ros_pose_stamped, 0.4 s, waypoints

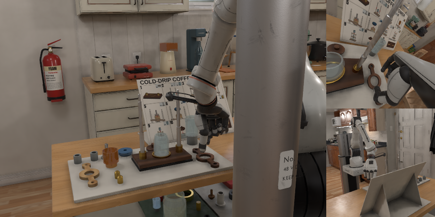R 648 -151 62, -1 1 -100, 78 -63 -1, 37, tips 22 26 165, 22 107 166, 9 62 105, -14 57 94, -30 55 85. Camera -254 313 466, 92 -31 -25, -33 -94 -4
pose: {position: {x: 0.6480, y: -0.1507, z: 0.0622}, orientation: {x: -0.902, y: -0.432, z: 0.002, w: 0.005}}
gripper: {position: 0.0368}
thumb: {thumb_x: 0.0217, thumb_y: 0.0262, thumb_z: 0.1647}
index: {index_x: 0.0217, index_y: 0.1070, index_z: 0.1664}
middle: {middle_x: 0.0093, middle_y: 0.0617, middle_z: 0.1051}
ring: {ring_x: -0.0136, ring_y: 0.0569, ring_z: 0.0939}
little: {little_x: -0.0297, little_y: 0.0553, little_z: 0.0846}

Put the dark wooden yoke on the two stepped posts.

pose: {position: {x: 0.6492, y: -0.1496, z: 0.0287}, orientation: {x: -0.902, y: -0.432, z: 0.001, w: 0.001}}
gripper: {position: 0.0369}
thumb: {thumb_x: 0.0215, thumb_y: 0.0264, thumb_z: 0.1650}
index: {index_x: 0.0212, index_y: 0.1067, index_z: 0.1662}
middle: {middle_x: 0.0093, middle_y: 0.0617, middle_z: 0.1052}
ring: {ring_x: -0.0139, ring_y: 0.0569, ring_z: 0.0936}
little: {little_x: -0.0300, little_y: 0.0554, little_z: 0.0847}
